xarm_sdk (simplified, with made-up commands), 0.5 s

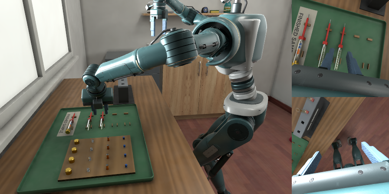R 417 -2 331, 0 0 -100, 0 -100 0, 110. L 393 501 65, 33 -38 -87, -75 -66 0, 34. Base. Camera -187 1048 442, 51 -77 -38, -84 -55 0
right.set_servo_cartesian([416.7, -2.4, 330.8, -180.0, 0.0, 0.0])
right.set_gripper_position(850)
left.set_servo_cartesian([393.2, 500.8, 65.1, 179.8, -30.1, -48.4])
left.set_gripper_position(262)
base.move(0.0, 0.0, 0.0)

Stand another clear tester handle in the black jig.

right.set_servo_cartesian([416.6, -2.5, 330.9, -180.0, 0.0, 0.0])
left.set_servo_cartesian([392.5, 501.6, 43.8, 179.8, -30.0, -48.5])
